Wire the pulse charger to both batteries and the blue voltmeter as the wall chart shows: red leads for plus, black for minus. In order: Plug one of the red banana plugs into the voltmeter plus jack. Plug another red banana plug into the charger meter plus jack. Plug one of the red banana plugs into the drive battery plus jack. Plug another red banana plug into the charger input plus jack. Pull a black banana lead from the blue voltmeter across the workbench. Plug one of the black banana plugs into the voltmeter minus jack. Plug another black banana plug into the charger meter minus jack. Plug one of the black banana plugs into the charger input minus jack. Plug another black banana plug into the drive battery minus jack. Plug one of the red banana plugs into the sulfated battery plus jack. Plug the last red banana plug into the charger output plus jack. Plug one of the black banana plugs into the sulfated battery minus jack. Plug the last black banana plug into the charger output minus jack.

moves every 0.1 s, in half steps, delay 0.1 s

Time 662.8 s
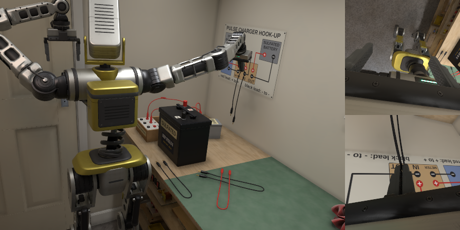C522 R606583650532585542421500561002e554557566 L387568554500600500589500545110e330536516

hold
hold
hold
R481510492500504502500
R463522481498508502500
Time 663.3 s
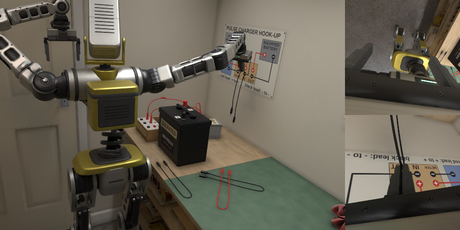C522 R605584649532585542421500562002e554557566 L387568554500600500589500545110e330536516

R449534470498510502500
R440542466497512505500
R440544466495514505500
R444544467495514505500
R447542470495512505500
